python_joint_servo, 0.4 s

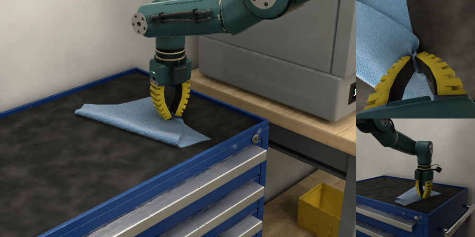R joints -9 -2 51 28 1 -76 21, 415 9 965, 1 2 -100, -21 -98 -3, 3. Torso joints 576. Camera -395 713 1498, 66 -60 -45, -67 -74 -2
arm.servo_j([-0.154, -0.040, 0.892, 0.486, 0.024, -1.328, 0.360])
arm.gripper.move(0.003)
torso.move(0.576)

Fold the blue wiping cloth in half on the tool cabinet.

arm.servo_j([-0.167, -0.051, 0.911, 0.495, 0.000, -1.350, 0.379])
arm.gripper.move(0.005)
